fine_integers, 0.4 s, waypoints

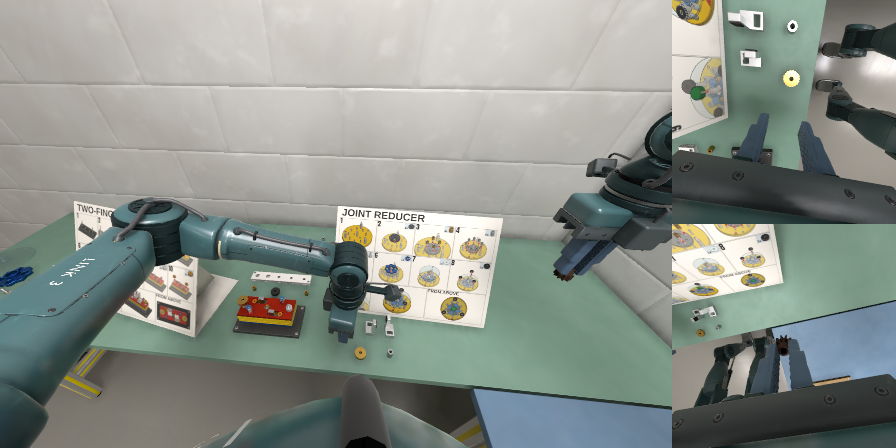R 391 -349 327, 0 -1 -100, 0 -100 1, 13. L 367 9 112, 0 0 -100, -99 15 0, 37. Base. Head 5 38. Camera 115 8 603, 78 7 -62, 9 -100 0
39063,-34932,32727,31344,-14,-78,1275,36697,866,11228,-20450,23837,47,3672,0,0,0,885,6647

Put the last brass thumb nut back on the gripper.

39060,-34938,32707,31352,-13,-78,0,35571,-3297,5428,-22125,22315,47,3672,-6,1,1,879,6646
